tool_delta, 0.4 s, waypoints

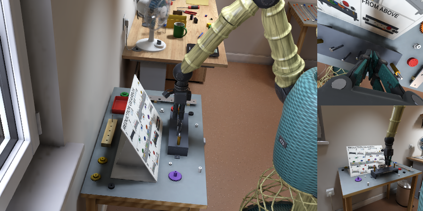R 161 1019 1455, 1 100 0, 1 0 100, 5. Camera 1123, 4 55 83, 100 -7 0

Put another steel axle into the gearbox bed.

R500501503500500506495
